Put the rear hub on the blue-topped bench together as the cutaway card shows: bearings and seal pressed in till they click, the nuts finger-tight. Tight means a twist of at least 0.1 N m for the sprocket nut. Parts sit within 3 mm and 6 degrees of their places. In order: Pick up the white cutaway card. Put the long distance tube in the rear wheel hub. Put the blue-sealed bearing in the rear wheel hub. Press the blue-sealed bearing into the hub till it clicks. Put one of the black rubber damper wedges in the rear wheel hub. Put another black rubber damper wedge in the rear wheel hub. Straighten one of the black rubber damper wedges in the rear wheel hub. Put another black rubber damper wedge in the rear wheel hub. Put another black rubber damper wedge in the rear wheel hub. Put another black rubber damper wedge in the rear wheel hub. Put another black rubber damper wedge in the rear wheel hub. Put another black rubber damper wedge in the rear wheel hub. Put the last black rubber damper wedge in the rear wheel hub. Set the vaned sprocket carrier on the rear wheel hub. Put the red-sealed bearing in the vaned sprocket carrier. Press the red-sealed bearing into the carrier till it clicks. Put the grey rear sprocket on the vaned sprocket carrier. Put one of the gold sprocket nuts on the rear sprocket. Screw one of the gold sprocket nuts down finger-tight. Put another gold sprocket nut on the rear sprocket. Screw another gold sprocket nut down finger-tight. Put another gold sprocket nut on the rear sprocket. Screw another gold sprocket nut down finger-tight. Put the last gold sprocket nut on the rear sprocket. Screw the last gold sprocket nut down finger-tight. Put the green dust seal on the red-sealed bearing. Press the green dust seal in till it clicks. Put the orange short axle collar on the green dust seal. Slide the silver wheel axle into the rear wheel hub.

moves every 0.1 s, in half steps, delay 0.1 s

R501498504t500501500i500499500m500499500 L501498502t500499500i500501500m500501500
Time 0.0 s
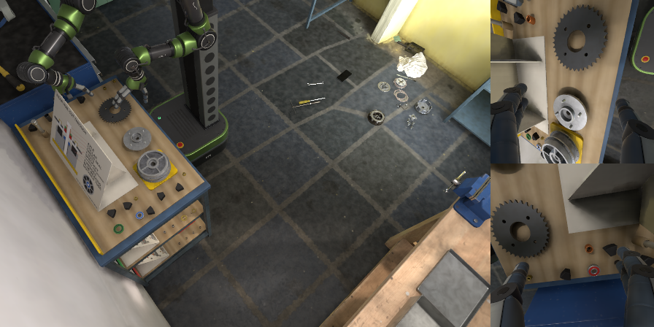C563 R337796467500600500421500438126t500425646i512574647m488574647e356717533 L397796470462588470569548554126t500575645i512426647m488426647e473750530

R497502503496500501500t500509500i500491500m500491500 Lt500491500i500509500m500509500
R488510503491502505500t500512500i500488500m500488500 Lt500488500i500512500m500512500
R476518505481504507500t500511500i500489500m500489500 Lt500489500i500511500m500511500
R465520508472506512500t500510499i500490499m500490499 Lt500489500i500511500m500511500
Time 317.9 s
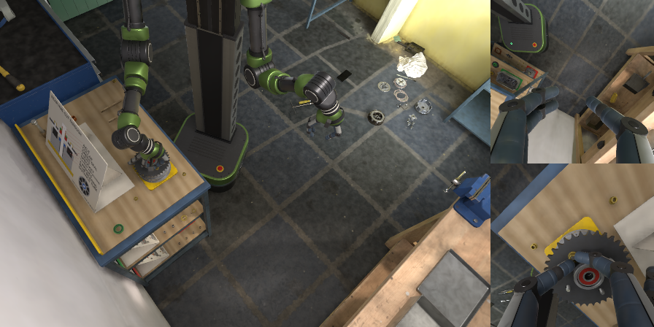C563 R434800396497600500401497487046t500495641i512512643m488604628e417729479 L590744406500600500593500464040t500529645i512472647m488472646e534738471

hold
R494502502
hold
hold
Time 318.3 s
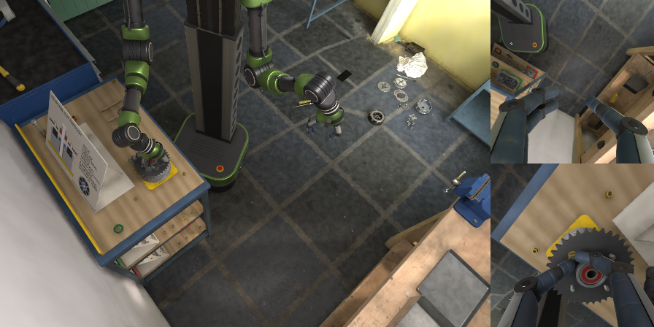C563 R434800396497600500400497498046t500495641i512512644m488604628e417730481 L590744406500600500593500464040t500529645i512472647m488472646e534738471

Rt500504496i500501498
Rt500490498i500508498
R494502502t500492496
Rt500492496i500509499
Rt500486502i500507502
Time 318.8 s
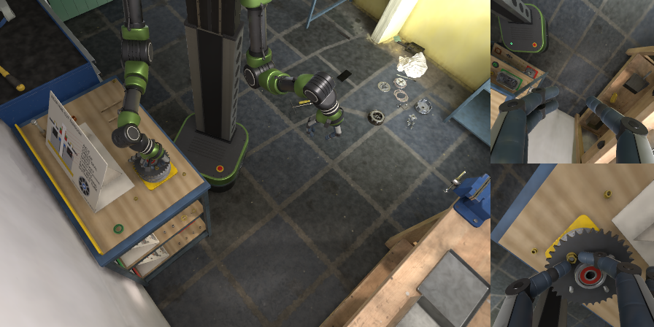C563 R433801396497600500400497498057t500488637i512519641m488604628e417730481 L589744406500600500593500464040t500529645i512472647m488472646e534738471

Rt500488506i500503503
Rt500493506i500498503
Rt500496505i500498503
Rt500498503
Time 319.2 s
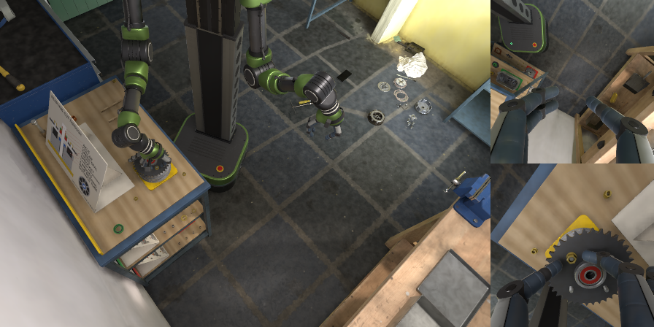C563 R434801396497600500400497498069t500477643i512521645m488604628e417730481 L590744406500600500593500464040t500529645i512472647m488472646e534738471

hold
Rt500499501i500500501
hold
Rt500499501
hold
R499492502t500499501
R499484502499500502500t500499501
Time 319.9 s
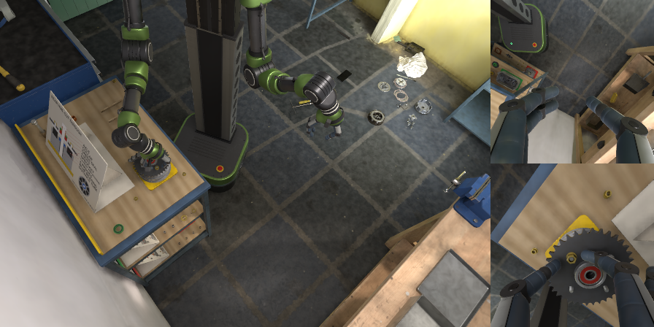C563 R434801396497600500400497498071t500474645i512521647m488604628e417730481 L589744406500600500593500464040t500529645i512472647m488472646e534738471

R499474502
R499472504t500501500
R499478504t500501499
hold
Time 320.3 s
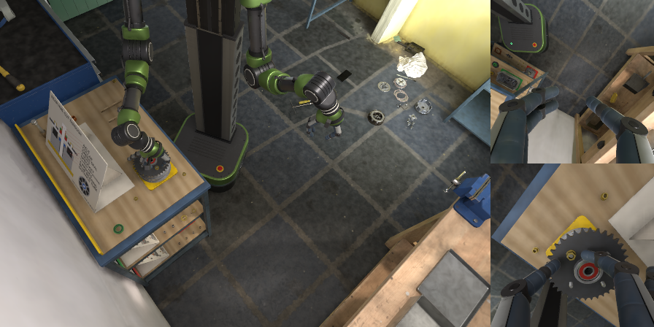C563 R434797396496600500400496498072t500474646i512521647m488604628e417731482 L589744406500600500593500464040t500529645i512472647m488472646e534738471

hold
hold
R498482501i500503500m500471517
R499460502m500458519
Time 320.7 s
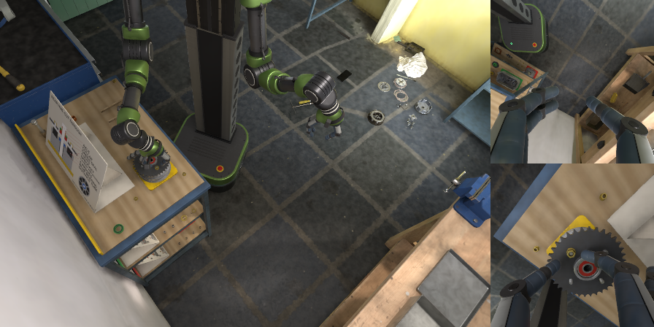C563 R434795396496600500400496498069t500475645i512522647m488599632e417731482 L589744406500600500593500464040t500529645i512472647m488472646e534738471

R503430503499498498500i500503500
R514408504m500478505
R541398507501498498500m500485501
R572408511501498498500m500487500
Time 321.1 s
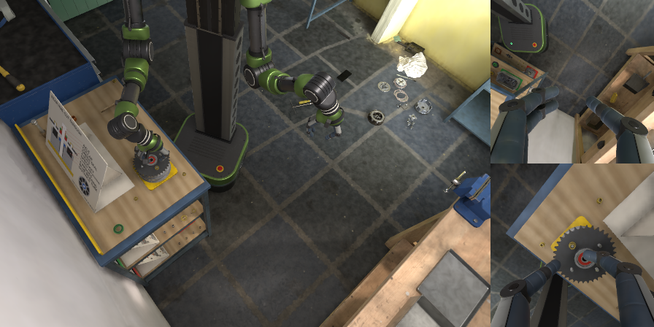C563 R435783396497600499400497497052t500475645i512524647m488562646e417731483 L589744406500600500593500464040t500529645i512472647m488472646e534738471

R597454514501496498500m500488500
R608508515m500488500
R593566513501496498500m500488500
R565606511m500488500
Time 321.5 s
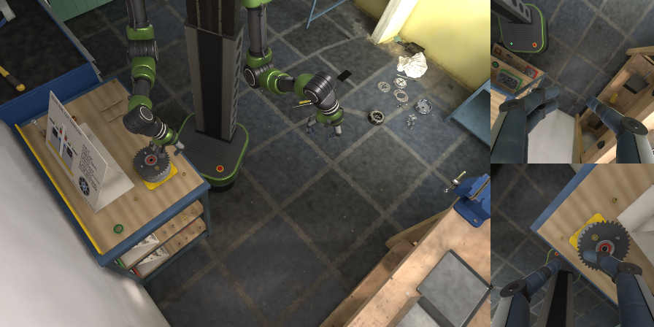C563 R452777398498600500400498496044t500475645i512525647m488547646e422731482 L590744406500600500593500464040t500529645i512472647m488472646e534738471

R538630508499498496500m500488500
R519638507499498496500m500488500
R505630505499498496500m500488500
R501616504t500501500i500499500m500499500
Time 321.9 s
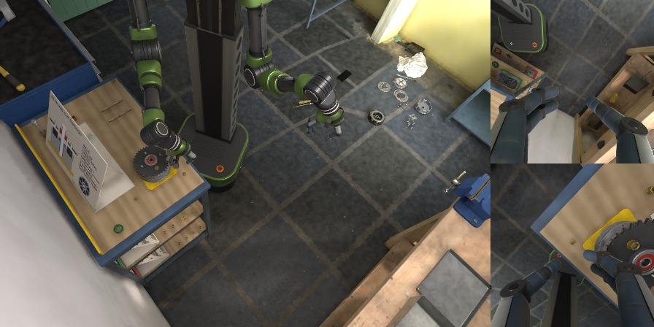C563 R460803399499600501400499494036t500475645i512525647m488531647e426730481 L589744406500600500593500464040t500529645i512472647m488472646e534738471

R499588502498498499500t500506499i500495499m500499500
R497564505t500500501i500499500m500499500
R499534502t500503499i500498499m500495499
Rt500497500i500503500m500494500
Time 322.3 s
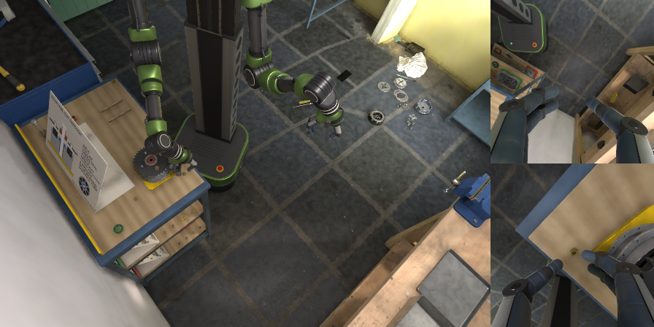C563 R460815399500600501400500493032t500477645i512522646m488529647e426727477 L590744406500600500593500464040t500529645i512472647m488472646e534738471

Rm500495500
R497498503
R497498503499500498500m500499500
hold
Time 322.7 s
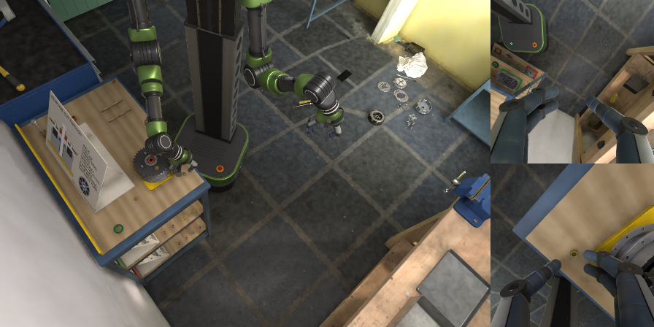C563 R460816399500600500400500493032t500475645i512525646m488524646e426727476 L589744406500600500593500464040t500529645i512472647m488472646e534738471

Rm500501500
hold
hold
hold
hold
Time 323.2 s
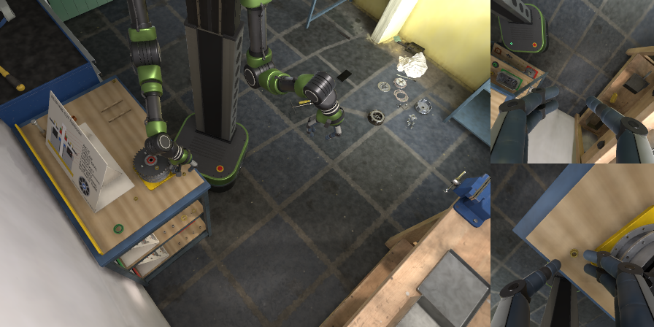C563 R460816399500600500400500493032t500475645i512525646m488524646e426727476 L590744406500600500593500464040t500529645i512472647m488472646e534738471

R499508502500498500500t500503500i500497500m500496500
R497520503500496500500t500504500i500496500
R497530503m500495500
R497532503t500504500i500496500m500495500
R499530502t500504500i500496500
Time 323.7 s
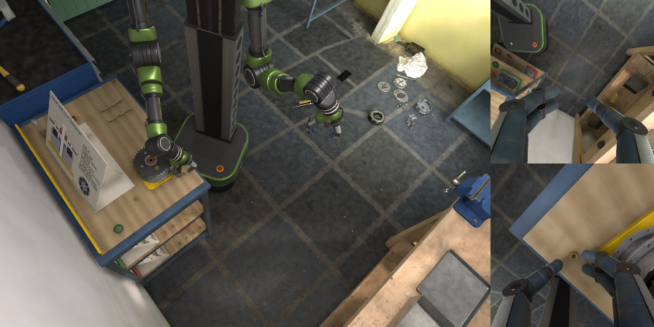C563 R459819399500600500400500491026t500478645i512522646m488521646e427725474 L589744406500600500593500464040t500529645i512472647m488472646e534738471

R499524502i500496500
R499514502i500499500m500498500
Rt500507497i500495498m500494498
R499500502t500501500i500499500m500499500
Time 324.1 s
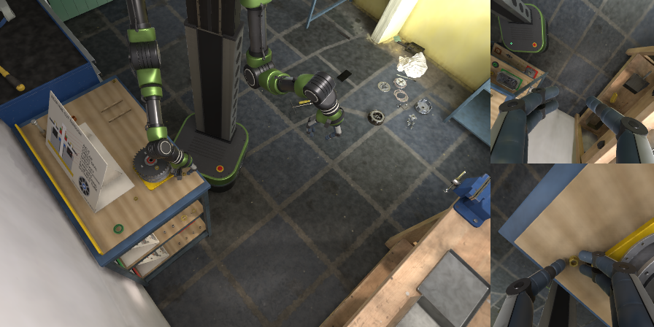C563 R459824399500600500400500491018t500482645i512518646m488517646e428722469 L589744406500600500593500464040t500529645i512472647m488472646e534738471

Rt500505499i500496499m500496499
Rt500498501i500502501m500501501
Rt500501501i500498501m500498501
Rt500502501i500498501m500497501
Ri500496500m500496500
R499500504t500504501i500495500m500495500
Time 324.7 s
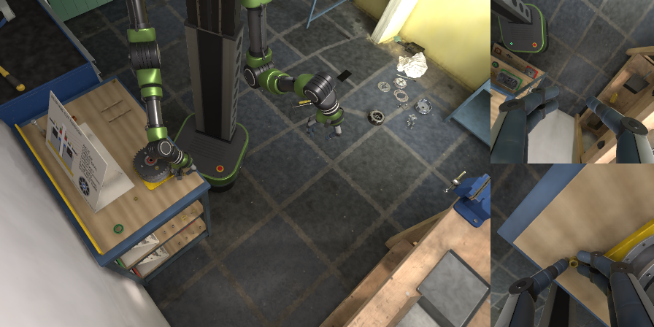C563 R459825399500600500400500491010t500486645i512514646m488513647e428722469 L589744406500600500593500464040t500529645i512472647m488472646e534738471

Rt500504500m500495500
Rt500504500i500496500m500495500
Rt500500499i500495500m500499500
Ri500495500
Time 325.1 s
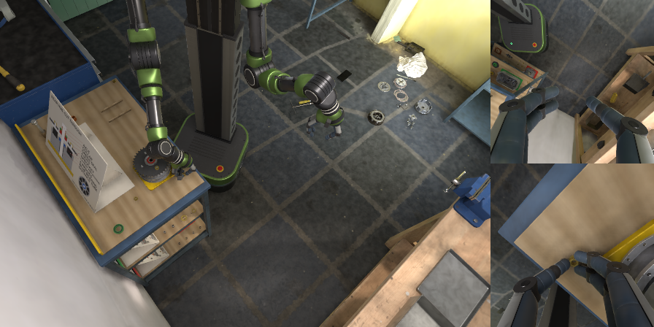C563 R459824399500600500400500491004t500489646i512511647m488509647e428722469 L590744406500600500593500464040t500529645i512472647m488472646e534738471

Rt500504499i500498499m500497499
Rt500508497i500497498m500495498
Rt500511496i500496497m500493497
Ri500495498m500492497
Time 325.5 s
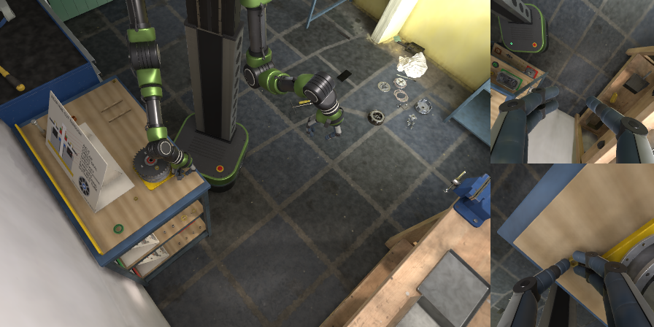C563 R459825399500600500400500491003t500489645i512509647m488509647e428722469 L589744406500600500593500464040t500529645i512472647m488472646e534738471

R499496504t500507497i500494498
R499482502500498500500
R499464502
R497434503499494502500
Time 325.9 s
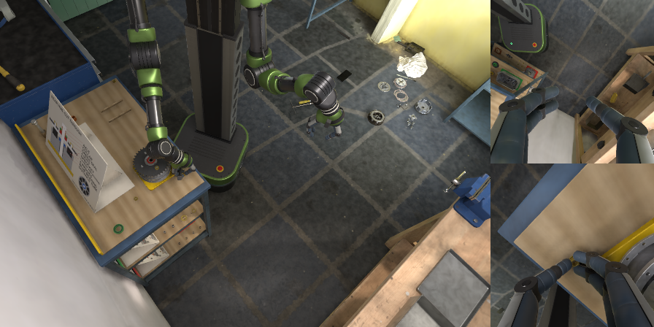C563 R459824399500600500400500491001t500491644i512510647m488508647e428722469 L590744406500600500593500464040t500529645i512472647m488472646e534738471

R494410508499490504500
R485386513500486506500
R470378519500484506500
R442390531498482509500
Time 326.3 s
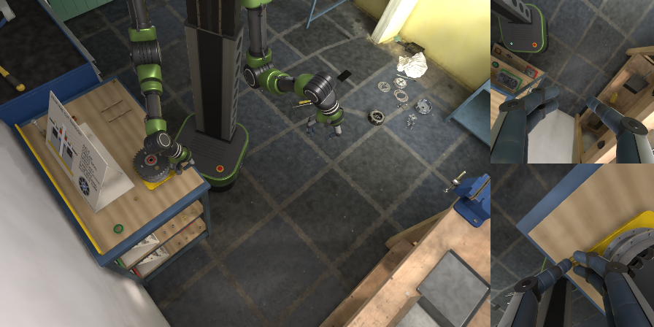C563 R458807400498600499401498484001t500491644i512510647m488508647e425730481 L589744406500600500593500464040t500529645i512472647m488472646e534738471

R416416542498482509500
R403448548500484508500
R405474547502486506500
R425496538501490504500
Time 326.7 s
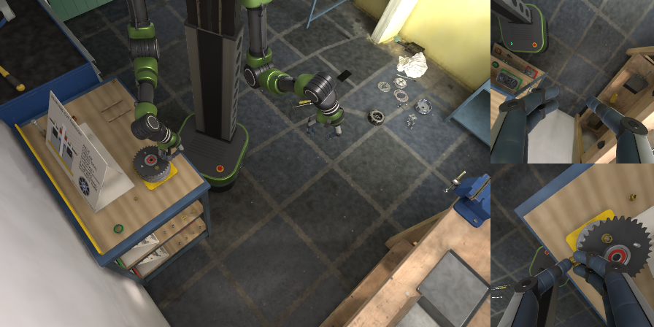C563 R444793406493600497404493474001t500491644i512510647m488508647e420734490 L589744406500600500593500464040t500529645i512472647m488472646e534738471

R451506526501492504500t500506498i500493497
R475508513
R490504507
hold
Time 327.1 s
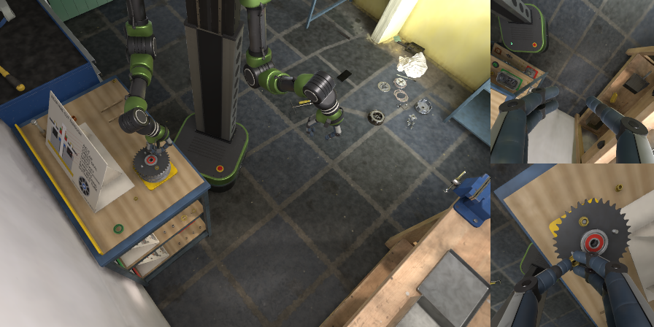C563 R436794410492600498405491470001t500491645i512510646m488508647e419735493 L589744406500600500593500464040t500529645i512472647m488472646e534738471

hold
hold
hold
hold
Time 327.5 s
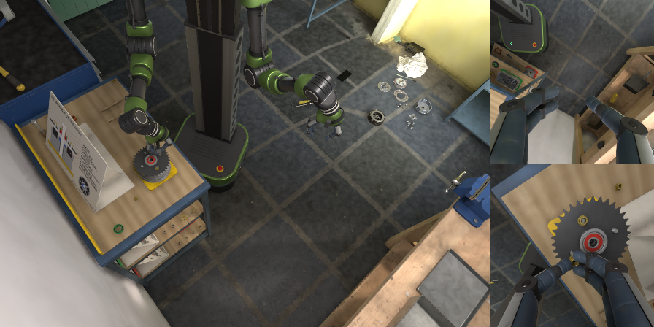C563 R436794410491600498405491470001t500491645i512510646m488507647e419735493 L589744406500600500593500464040t500529645i512472647m488472646e534738471

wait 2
R501508502499500504500
R501518502500500506500
R501526502500502508500
R501526502
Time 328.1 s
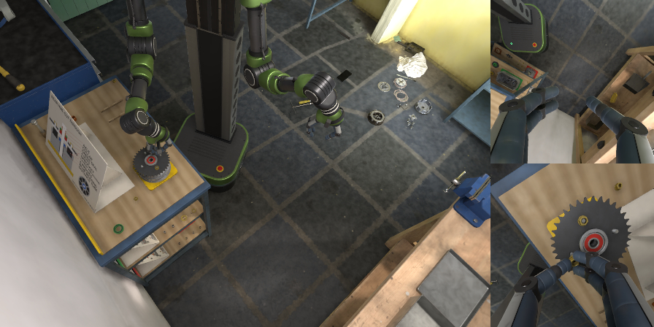C563 R436796410489599498405489470001t500491645i512510646m488507647e419735492 L589744406500600500593500464040t500529645i512472647m488472646e534738471

R501522502499500504500
R501516502
R499510502
R499504502
